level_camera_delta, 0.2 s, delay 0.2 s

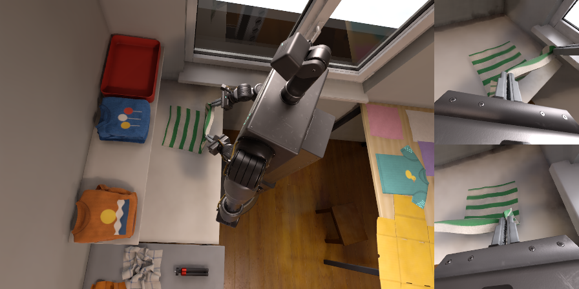R 161 1247 687, -68 73 2, 4 0 100, 4. L 130 1233 477, -52 59 62, 77 0 64, 4. Base. Camera 1434, 13 93 33, 99 -14 0

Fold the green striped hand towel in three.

R526529499499500483501 L526533498488504490496 B500500500
